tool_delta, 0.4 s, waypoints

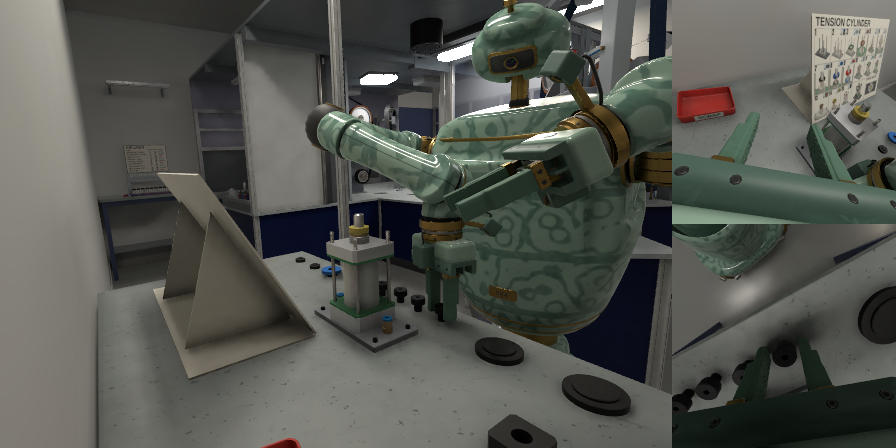R 165 253 560, 0 100 -1, 32 -1 -95, 34. L 136 54 385, -90 43 9, 10 0 99, 56. Base. Camera 1125, -1 18 98, 100 5 0

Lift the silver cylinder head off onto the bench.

R499501445500500500500 L500500500 B500500500
